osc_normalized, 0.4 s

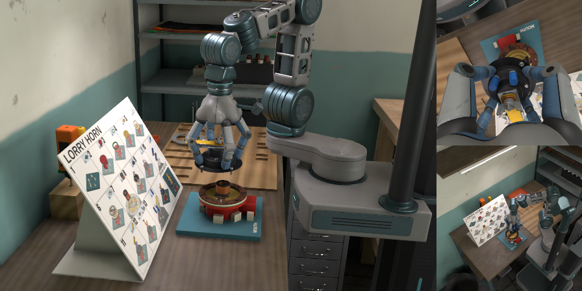R 374 124 158, 0 0 -100, 89 45 0, 78, tips 0 -48 157, 48 0 157, 0 48 157, -49 0 157. Base. Camera 260 1147 582, 11 -93 -36, -99 -12 2

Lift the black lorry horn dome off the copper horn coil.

[0.252, -0.510, -0.073, -0.006, -0.010, -0.185, 0.22, 0.000, 0.000, 0.000, 0.000, 0.000, 0.000, 0.000, 0.000, 0.000, 0.000, 0.000, 0.000, 0.000, 0.000, 0.000]
